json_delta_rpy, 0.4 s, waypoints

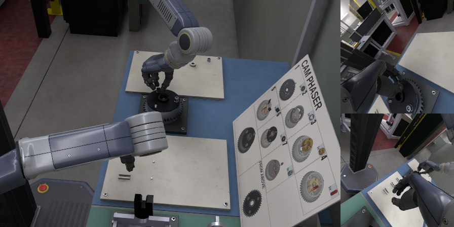R 388 -238 114, 1 0 -100, -34 94 0, 10, tips 15 35 125, 23 59 125, 6 60 125, -10 40 66, -21 39 60. L 432 86 78, 1 0 -100, 87 -50 1, 11, tips 15 -34 125, 24 -59 125, 5 -60 125, -10 -43 57, -22 -42 52. Base. Camera 487 -793 802, -1 73 -69, 100 6 4

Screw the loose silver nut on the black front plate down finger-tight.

{"right": {"position": {"x": 0.1, "y": 0.3, "z": -0.1}, "grip": 0.11, "thumb": {"thumb_x": 0.1, "thumb_y": 0.7, "thumb_z": 0.0}, "index": {"index_x": 0.0, "index_y": -0.1, "index_z": 0.0}, "middle": {"middle_x": 0.0, "middle_y": -0.1, "middle_z": 0.0}, "ring": {"ring_x": -0.1, "ring_y": 0.0, "ring_z": -0.4}, "little": {"little_x": 0.2, "little_y": -0.1, "little_z": 0.1}}, "left": {"position": {"x": 0.4, "y": 0.6, "z": -0.6}, "rotation": {"roll": 0.0, "pitch": 0.2, "yaw": 36.2}, "grip": 0.13, "thumb": {"thumb_x": 0.1, "thumb_y": 0.3, "thumb_z": 0.0}, "index": {"index_x": 0.0, "index_y": -0.5, "index_z": 0.0}, "middle": {"middle_x": 0.8, "middle_y": -0.4, "middle_z": 0.1}, "ring": {"ring_x": -0.9, "ring_y": 0.2, "ring_z": 6.4}, "little": {"little_x": 0.4, "little_y": 2.0, "little_z": 4.9}}}
